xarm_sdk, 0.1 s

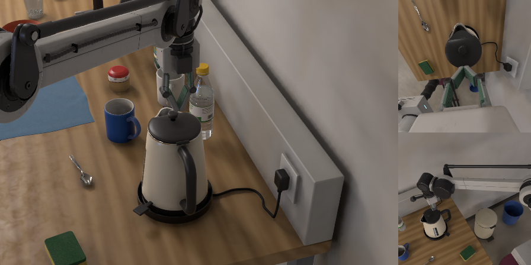R 562 556 290, 0 0 -100, 100 4 0, 0. Camera 264 -556 1095, 24 76 -61, 96 -28 2
arm.set_servo_cartesian([562.4, 555.9, 290.4, -180.0, 0.2, 92.3])
arm.set_gripper_position(0)

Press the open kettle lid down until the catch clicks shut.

arm.set_servo_cartesian([561.5, 571.5, 280.4, -180.0, 0.1, 92.3])
arm.set_gripper_position(6)
